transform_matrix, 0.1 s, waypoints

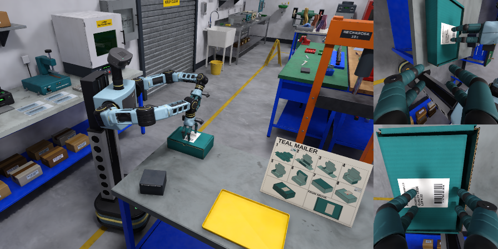R 525 -25 111, 1 4 -100, -27 -96 -4, 75, tips 19 -43 131, 19 48 131, -19 47 131, -19 -44 131. L 494 197 185, -17 -65 -74, -20 -72 67, 45, tips 19 32 132, 19 -29 132, -19 -29 132, -19 29 132. Base. Camera 765 -1292 950, -17 84 -51, 98 21 2
right matrix: 0.964 -0.267 0.009 0.525 -0.268 -0.963 0.037 -0.025 -0.002 -0.038 -0.999 0.111; gripper: 0.075; thumb: 0.019 -0.043 0.131; index: 0.019 0.048 0.131; middle: -0.019 0.047 0.131; ring: -0.019 -0.044 0.131
left matrix: 0.965 -0.198 -0.175 0.494 -0.264 -0.716 -0.646 0.197 0.003 0.670 -0.743 0.185; gripper: 0.045; thumb: 0.019 0.032 0.132; index: 0.019 -0.029 0.132; middle: -0.019 -0.029 0.132; ring: -0.019 0.029 0.132
base: 0.000 0.000 0.000

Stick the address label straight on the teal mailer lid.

right matrix: 0.964 -0.265 0.015 0.457 -0.266 -0.963 0.034 -0.030 0.006 -0.037 -0.999 0.167; gripper: 0.080; thumb: 0.019 -0.048 0.131; index: 0.019 0.048 0.130; middle: -0.019 0.049 0.131; ring: -0.019 -0.048 0.131
left matrix: 0.964 -0.199 -0.176 0.461 -0.266 -0.717 -0.644 0.226 0.002 0.668 -0.744 0.213; gripper: 0.080; thumb: 0.019 0.048 0.131; index: 0.019 -0.048 0.131; middle: -0.019 -0.048 0.131; ring: -0.019 0.048 0.131
